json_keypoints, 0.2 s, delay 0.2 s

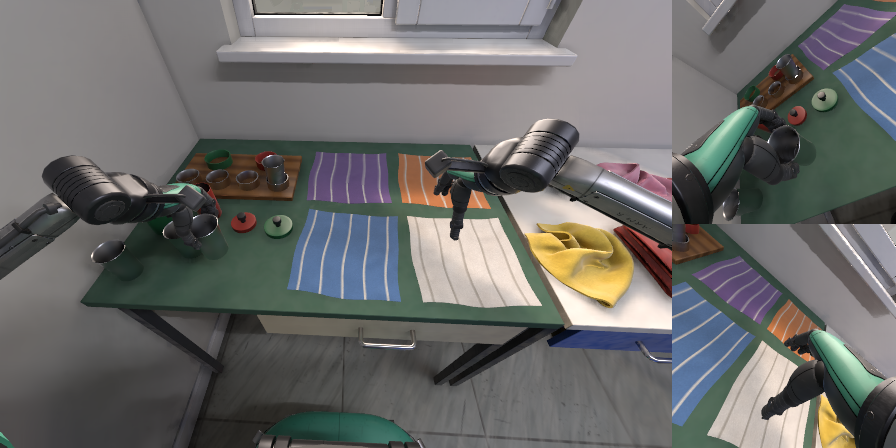R 495 -199 943, 0 0 -100, 100 0 0, 96, tips 15 -12 123, 21 106 124, 4 106 125, -13 107 122, -28 104 102. L 448 279 918, 0 0 -100, -100 0 0, 51, tips 15 -14 124, 24 -80 125, 6 -79 125, -10 -42 56, -22 -42 51. Base. Camera 130 3 1309, 66 3 -75, 4 -100 0
{"right": {"points": [494.8, -199.0, 1062.6, 437.0, -199.2, 942.5, 553.0, -199.0, 942.7], "thumb": [14.9, -12.0, 123.1], "index": [21.1, 105.6, 124.2], "middle": [3.9, 106.2, 125.3], "ring": [-12.6, 106.7, 121.6], "little": [-28.2, 104.4, 102.2]}, "left": {"points": [448.1, 278.7, 1038.3, 413.2, 279.3, 918.1, 483.8, 278.9, 918.4], "thumb": [14.9, -14.1, 124.1], "index": [24.0, -80.1, 125.2], "middle": [6.1, -79.3, 125.3], "ring": [-9.9, -42.2, 56.0], "little": [-21.7, -41.6, 51.2]}, "base": [0.0, 0.0, 0.000]}

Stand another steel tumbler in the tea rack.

{"right": {"points": [494.7, -199.1, 1062.6, 436.9, -199.3, 942.5, 552.9, -199.1, 942.7]}, "left": {"points": [448.1, 278.5, 1038.1, 420.7, 279.0, 918.0, 476.4, 278.7, 918.3], "thumb": [15.5, -28.5, 122.3], "index": [22.6, -71.3, 124.5], "middle": [6.3, -72.4, 123.2], "ring": [-10.4, -41.7, 56.4], "little": [-21.0, -40.7, 52.0]}, "base": [7.0, -1.9, 0.000]}
